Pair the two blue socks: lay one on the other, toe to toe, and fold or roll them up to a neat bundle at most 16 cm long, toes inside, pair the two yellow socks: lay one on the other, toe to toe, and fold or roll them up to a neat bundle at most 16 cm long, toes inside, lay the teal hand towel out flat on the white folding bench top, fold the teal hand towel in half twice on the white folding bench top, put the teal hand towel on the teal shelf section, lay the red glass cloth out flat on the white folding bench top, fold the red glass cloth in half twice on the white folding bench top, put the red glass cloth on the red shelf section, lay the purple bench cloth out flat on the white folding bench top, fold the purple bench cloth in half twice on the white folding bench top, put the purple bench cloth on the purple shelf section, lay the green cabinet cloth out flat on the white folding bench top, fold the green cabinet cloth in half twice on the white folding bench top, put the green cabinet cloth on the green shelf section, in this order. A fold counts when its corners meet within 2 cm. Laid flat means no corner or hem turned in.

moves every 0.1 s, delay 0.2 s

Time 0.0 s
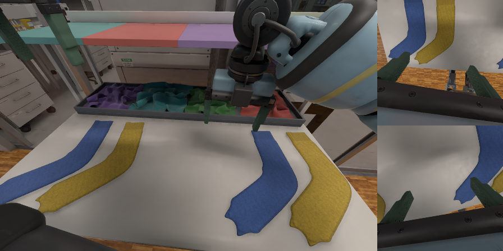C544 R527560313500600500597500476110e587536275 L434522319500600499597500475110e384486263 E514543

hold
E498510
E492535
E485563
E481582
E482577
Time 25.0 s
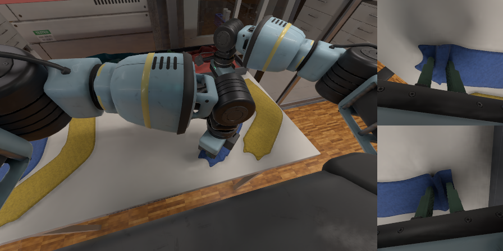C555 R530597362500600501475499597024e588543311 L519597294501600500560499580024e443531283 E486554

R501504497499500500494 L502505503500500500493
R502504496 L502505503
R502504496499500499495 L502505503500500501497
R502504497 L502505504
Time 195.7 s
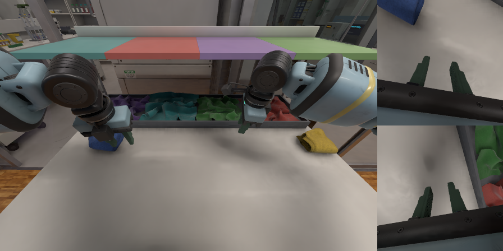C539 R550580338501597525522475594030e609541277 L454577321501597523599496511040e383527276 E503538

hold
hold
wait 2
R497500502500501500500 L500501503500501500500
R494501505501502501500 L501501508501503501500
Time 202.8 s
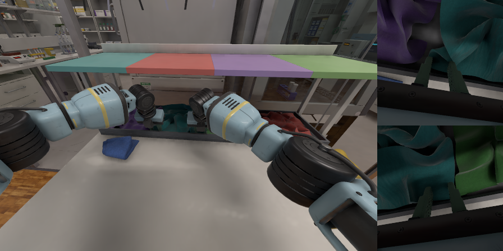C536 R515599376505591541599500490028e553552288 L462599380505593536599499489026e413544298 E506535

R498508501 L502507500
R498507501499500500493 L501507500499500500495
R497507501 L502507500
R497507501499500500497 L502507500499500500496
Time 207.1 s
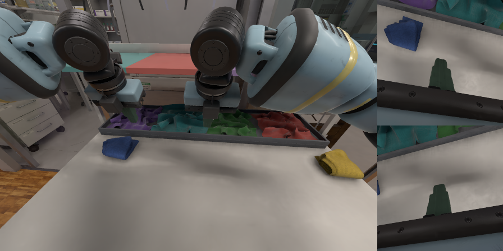C536 R514555328504593537599500490000e581526283 L460555334504593536599500489000e389520282 E506535

R500504504501500500514 L500504504501500500514
R499509509502500500520 L500510509502500500520
R498516516502500500500 L500517516503500500500
R498522522503500500530 L500522521503500499515
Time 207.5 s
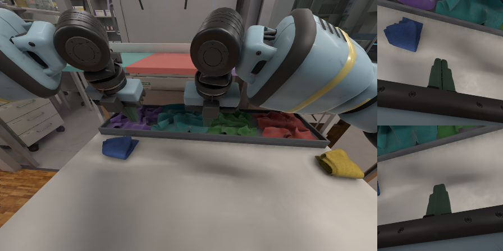C536 R514556329504592538599500490000e581526283 L460555335504593537599500489008e389520282 E506535

R498528528504500500500 L500528527504500499500e502512506
R498529531505500500540 L500531531505500500510e504513507
R498530532505500500500 L501531532505501500500e506515508
R498531533505500500531 L502532532505500499510e507518509
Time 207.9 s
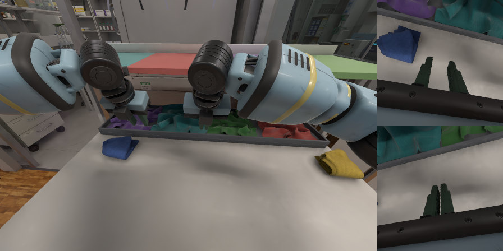C536 R513566339504591542599500490012e580532285 L460566345504591542599500489036e390525285 E506535

R498527532504500500500 L502528530504500499500e509514509
R498524529503500500504 L502524527503500500503
R499520527 L503520525
R500517526 L503517524
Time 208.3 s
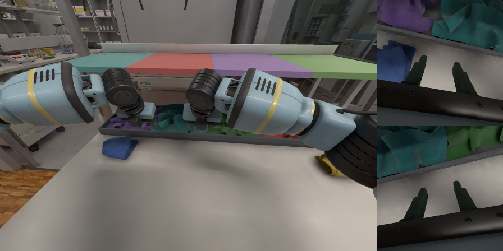C536 R512579353505588547599500489052e575539287 L461579358505588547599500489053e394532288 E506535

R500515526 L503516524
R500514526501500500504 L503515523500500499505
R500513524 L503513522
R500513522 L502512520
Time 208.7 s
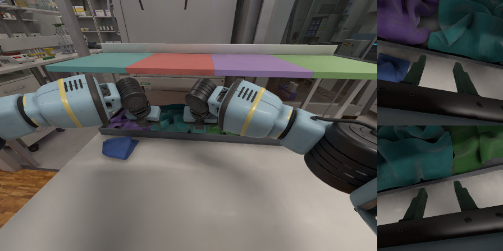C536 R512586364505588548599500490056e569544288 L462587369505588547599500489058e399536292 E506535

R500511518500500500500 L501511516
R500510513 L500510511
R500509507500500500500 L501509507500500501500e508501503
R500509504499500500505 L501509504498500501505
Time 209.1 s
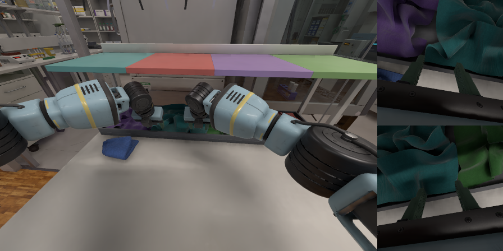C536 R512591373505588548599500489056e560547288 L463592377505588547599500489058e405540295 E506535

R501509503498500500500 L500509502496500500500
R500510502497500501500 L500510501494500500500
R500509501497500501497 L500509501493500501497
R501508501496500500500 L500508500493500501500
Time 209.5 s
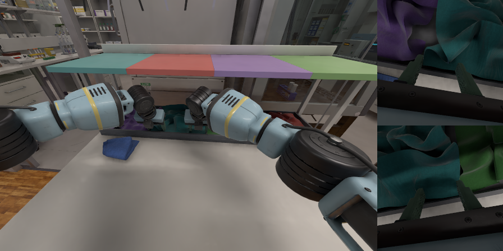C536 R512596375505589546599500490061e556549288 L463596379505590543599500489063e408542297 E506535

R500507500496500500500 L500507499493500501500
R498505500497500500500 L500506499494500501500
R500504500498500500500 L500504499495500500500
R500503500498500500500 L500503500497500500500
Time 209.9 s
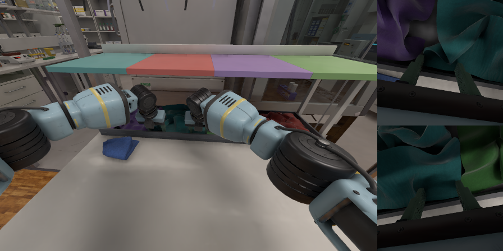C536 R512599375504591541599500489058e552550288 L463600379503594534599500489060e413543298 E506535

L500503500
L500503500
hold
hold
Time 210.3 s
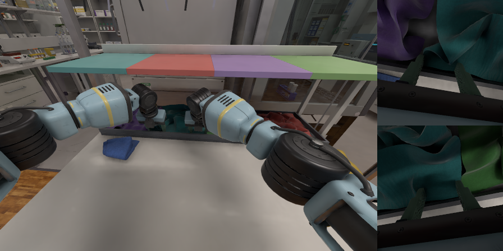C536 R512600376504592539599500489058e549550287 L463600379503595530599500489060e416544299 E506535

R499503500500500500493 L501504500499500500492
R498505501500500500490 L501504500499500500490
R498504501500500500493 L502504500500500500490
R498504501499500500490 L502504500500500500490
L502504500
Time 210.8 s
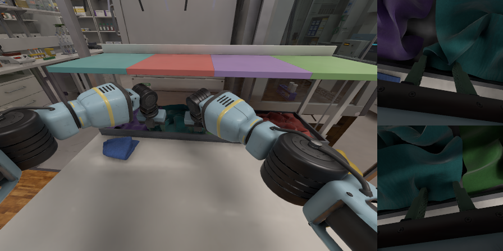C536 R512600376504592539599501489044e548550288 L463600379504595530599500489050e416544299 E506535

R498504500500500500493 L501504500500500500492
L502504500
R498504501500500500494 L502504500500500501493
R498504501
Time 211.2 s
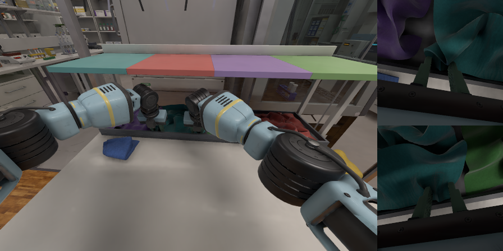C536 R511600376504592539599501490031e547550287 L464600379504595530599500489032e416544299 E506535

R498504501499500500493 L501504501499500500494
R497504501 L502504501
R497504501500500500493 L502504500500500500492
R497504501500500500500 L503504500
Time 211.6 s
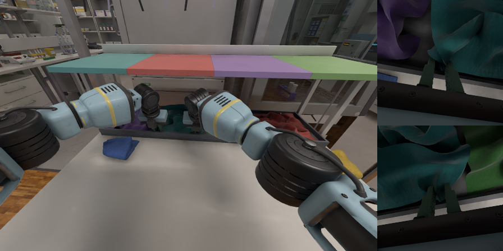C536 R510600376504592539599501490018e546550287 L465600379503595530599500489020e417544300 E506535

R499504500499500500495 L503504500500500500494
R498504500
R498504501 L502504501499500500495
R497504501500500500500 L503504500499500500495
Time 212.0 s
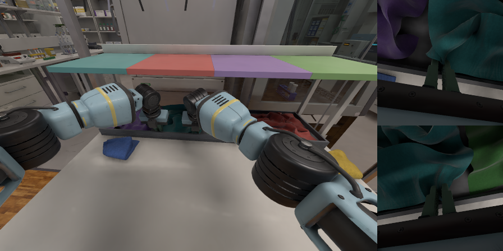C536 R509600376504592539599501490008e544550287 L466600378503595530599500489009e418544300 E506535

hold
R498504500
hold
hold
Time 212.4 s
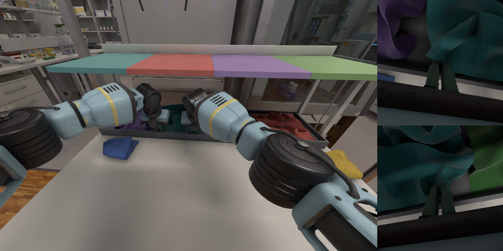C536 R509600376504592539599500490007e542550286 L466600379503595530599500489007e419544300 E506535

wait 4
R499502500500500500500 L501502499501500499500
R499499499501500500500 L501500499503500499500
R500495499503500500500 L500495499505500499500
R501490499504500500500 L501491499506500499500
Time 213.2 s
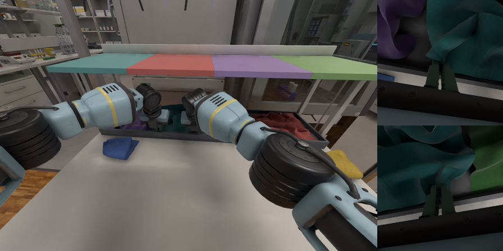C536 R508600376504592540599500490007e542549286 L466600378503595531599500489007e418544300 E506535

R500486499505500499500 L500488499508500499500e487491497
R499486499505500499500e515492503 L500486499508500499500
R500487498505500500500 L499486499508500499500
R500487498504500500500 L500487499507500499500
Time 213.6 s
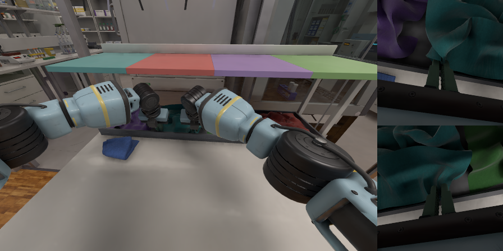C536 R508595375505589545599500490007e549548287 L466595378504591541599500489006e413541298 E506535

R500491499503500500500 L500491500506500499500
R500494499502500500500 L500494500504500499500
hold
hold
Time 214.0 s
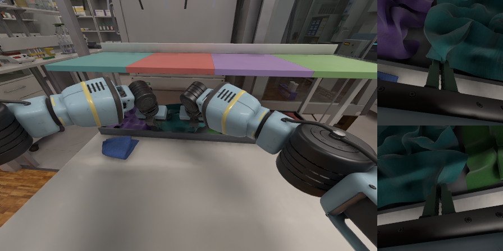C536 R508590375505586550599500490007e555545288 L466590377505587549599500489006e408538296 E506535

hold
hold
R499496495 L500495494
R499490488 L499489488501500500500
R500481480 L498481481
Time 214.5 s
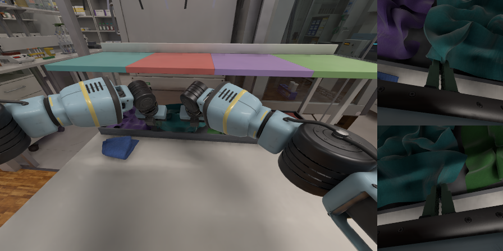C536 R508589374505586551599500490007e556545288 L466589377506586550599500489006e408538296 E506535

R500476473500500499500 L498477476e484485492
R500473469 L498474473500501500500e485482490
R499474468 L498473472
R500476470 L497476472
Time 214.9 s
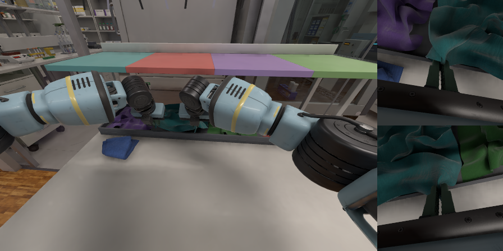C536 R508583367505586551599500490007e563541288 L466583370506586551599500489006e402535293 E506535

R499473471e514482496 L498474473499500500500
R500474470 L498475471
R499473469499500500500 L499473469499500500500
R500475469 L499475468
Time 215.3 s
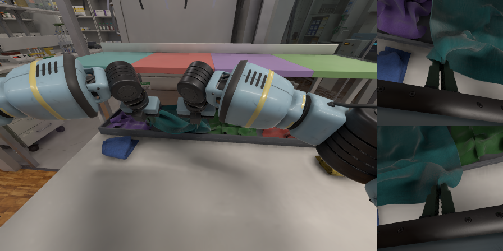C536 R508572353506586551599500490007e571535287 L465572358506586551599500488006e396528289 E506535

R500473470499500500500 L500474469499500500500
R501474472 L500474471
R501474474499500500500e505483495 L500474473
R502474476e505482494 L501474475
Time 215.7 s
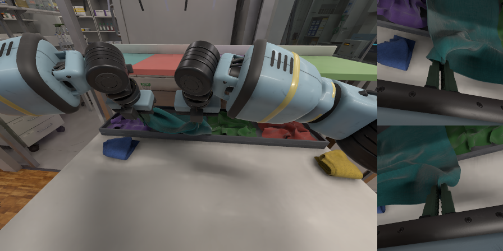C536 R508561341505586551599500490007e575530285 L464561345506586550599500488006e391524285 E506535

R503472476500500500500e505481493 L503473476500500500500e499484492
R504471476502500500500e507474490 L505470477502500500500
R504471477503500499500e507471488 L506470478503500500500
R505473480503500499500e506478490 L506473480503500500500e504493499
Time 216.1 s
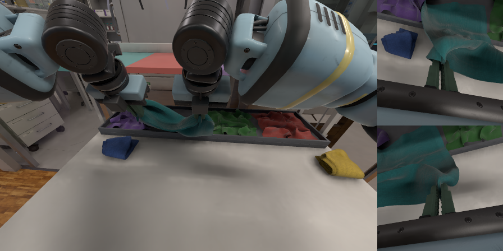C536 R509548329505586550599500490007e578521283 L465548333506586550599500489006e390517281 E506535

R505476483502500500500e505484492 L506476483503500499500e504497502
R504482487502500500500 L504483488
R503488491 L503488492502500500500
R501494496 L501494495
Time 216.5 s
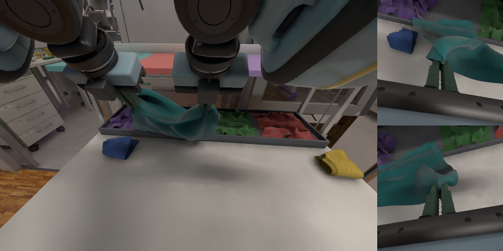C536 R510537321506584554600500490007e581512278 L467537324506584554599500489006e391513280 E506535

hold
hold
L500500501
hold
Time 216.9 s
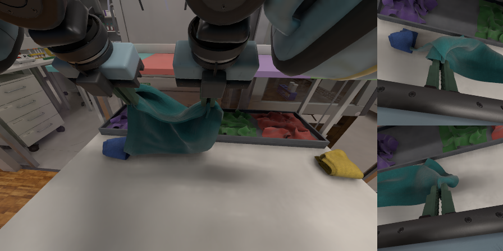C536 R511533318506583555599500490007e581510277 L468534322506583556599500489006e392511280 E506535

hold
hold
hold
hold
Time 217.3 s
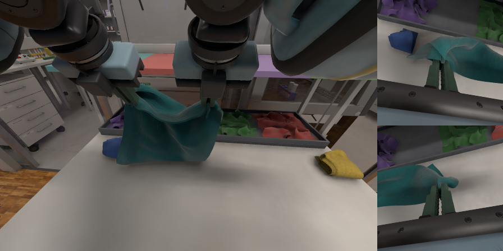C536 R511534318506583555599500490007e581510277 L468534322506583555599500489006e392511280 E506535

hold
hold
hold
hold
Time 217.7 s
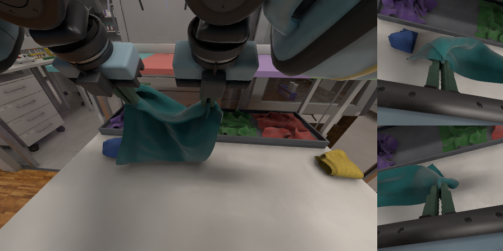C536 R511534318506583555599500490007e581510277 L468534322506583555599500489006e392511280 E506535

hold
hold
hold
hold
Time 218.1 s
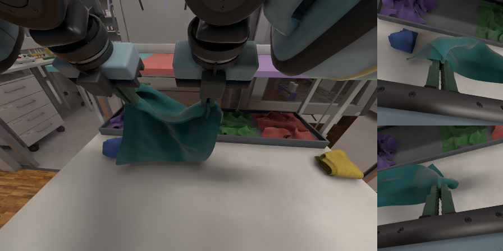C536 R511534318506583555599500490007e581510277 L468534322506583555599500489006e392511280 E506535

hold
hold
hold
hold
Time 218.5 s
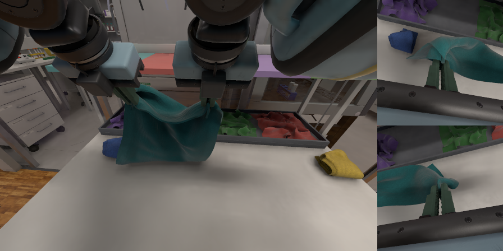C536 R511534318506583555599500490007e581510277 L468534322506583555599500489006e392511280 E506535

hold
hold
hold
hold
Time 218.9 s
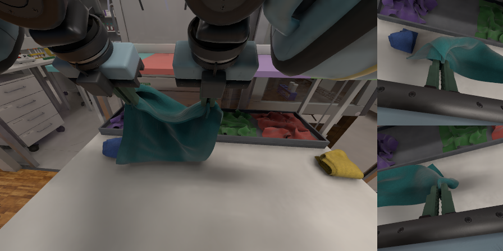C536 R511534318506583555599500490007e581510277 L468534322506583555599500489006e392511280 E506535

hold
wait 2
R502496500501500500500 L501496501
R504492501502500500500 L502491502502500500500
R507486502504500500500 L503485503503500499500
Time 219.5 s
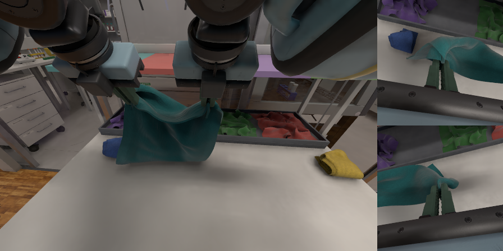C536 R511534318506583555599500490007e581510277 L468534322506583555599500489006e392511280 E506535

R509482503505500499500 L504480504504500499500
R511477504505500499500 L505476506505500499500
R512474505506501499500 L506474507506500500500
R513474505506501499500 L507474508506500500500
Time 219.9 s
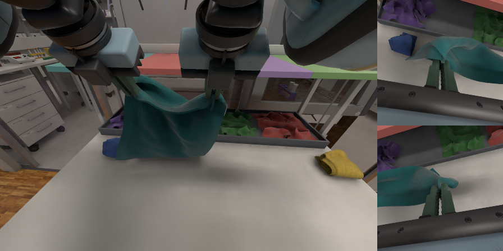C536 R514528319506580559600500490007e583508276 L469528323507581558599499489006e393509280 E506535

R512475506506500500500 L507475508506500499500
R513475508506500500500 L507475509507500499500
R514473510507500499500 L508473510507500499500
R515472511507500499500e508490490 L510471512508500499500e515494504
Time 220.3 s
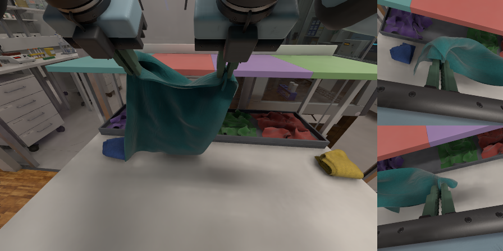C536 R519517321507575566599500489007e586505273 L472517327507576565599500489006e397505280 E506535

R516470513508500499500e508491491 L511470514508500499500
R516471513508500499500e506497495 L510473514507500499500
R514474512507500499500 L509475513507500499500
R511481510505500499500 L507481509506500499500
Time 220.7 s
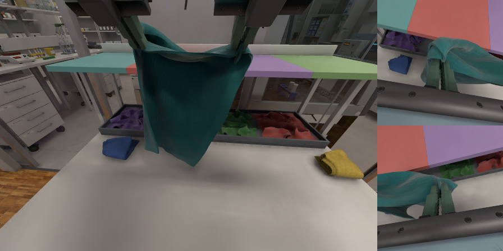C536 R526505326508568573599500489007e589501269 L476505332508568572599500489006e403502281 E506535

R507487506503500500500 L504486506504500500500
R504494503502500500500 L502493503
hold
hold
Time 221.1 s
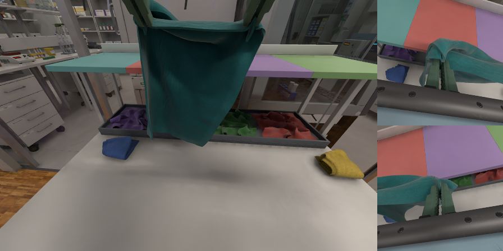C536 R530496330508562578599500490007e590500268 L479496336509563578599500489006e407499281 E506535

hold
hold
hold
hold
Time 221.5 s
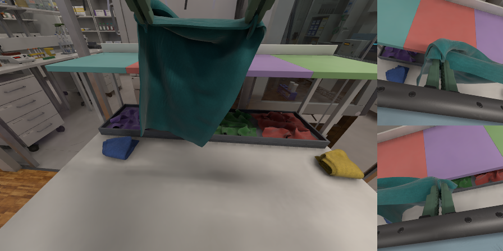C536 R531496330508561579599500490007e590500268 L479496336509562578599500489006e408499281 E506535

hold
L499500500
hold
hold
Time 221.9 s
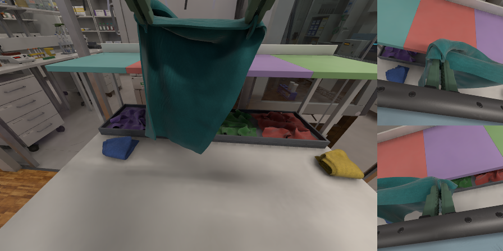C536 R531496330508561579599500490007e590500268 L479496336509562578599500489006e408499281 E506535

hold
hold
hold
hold
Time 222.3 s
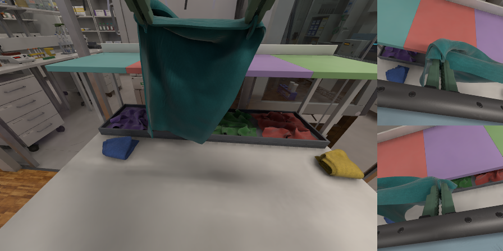C536 R531496330508561579599500490007e590500268 L479496336509562578599500489006e408499281 E506535

hold
hold
hold
hold
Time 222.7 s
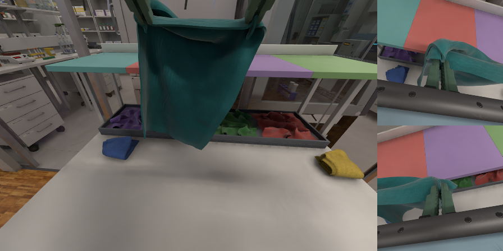C536 R531496330508561579599500490007e590500268 L479496336509562578599500489006e408499281 E506535

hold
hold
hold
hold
